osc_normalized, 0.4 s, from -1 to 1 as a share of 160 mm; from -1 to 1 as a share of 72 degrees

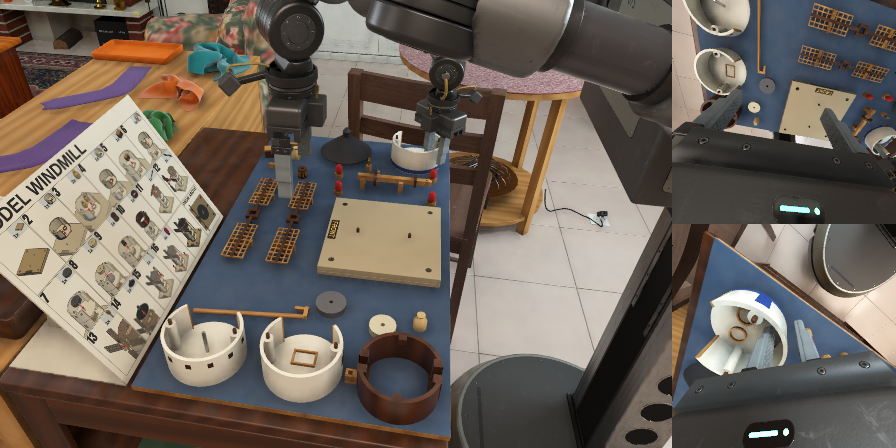R 377 -270 55, 0 0 -100, -73 68 0, 30. L 600 162 256, 0 0 -100, 0 -100 0, 110. Base. Camera 432 808 661, 13 -78 -61, -99 -17 1

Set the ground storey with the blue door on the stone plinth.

[0.002, 0.000, -0.002, 0.003, 0.004, 0.000, 0.98, 0.000, 0.000, 0.000, 0.000, 0.000, 0.000, -1.00, 0.000, 0.000, 0.000]
